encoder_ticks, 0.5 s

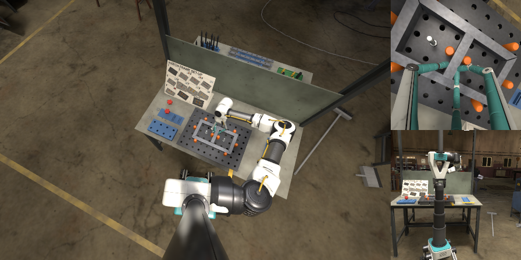R joints 73 35 -102 97 89 -73 -10, 475 -111 896, -27 9 -96, 32 95 -1, 13, tips 0 -26 197, 4 6 196, -5 6 196. Torso joints 543. Base. Camera 31 -2 2041, 36 4 -93, 11 -99 0
2874,2441,882,3149,3064,1221,1938,13,0,-26,197,4,6,196,-5,6,196,543,0,0,2048

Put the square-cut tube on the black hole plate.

2862,2431,886,3119,3079,1220,1914,36,0,17,179,-14,-25,181,11,-24,183,543,0,0,2048
